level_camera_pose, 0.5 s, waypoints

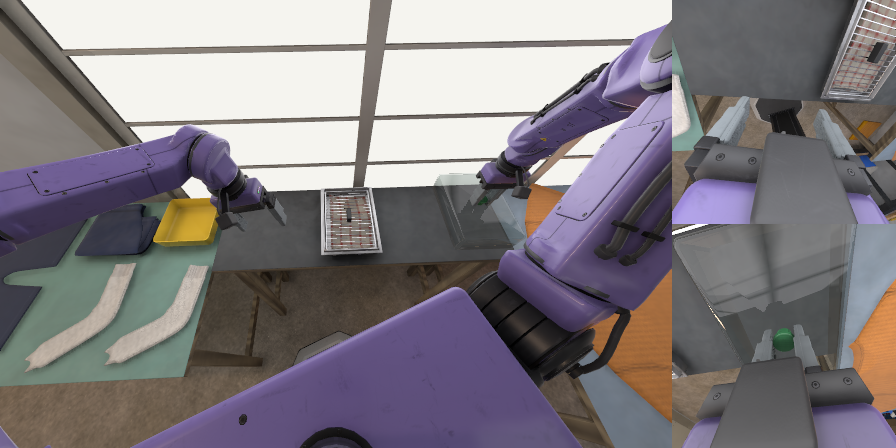R 421 509 409, 0 100 0, 100 0 3, 29. L -179 455 299, 21 98 0, 98 -21 2, 94. Camera 611, 0 84 54, 100 0 0
R605627352500600500600500503029 L455614325521598500598479502094

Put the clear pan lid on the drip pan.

R600619352501600500600499503019
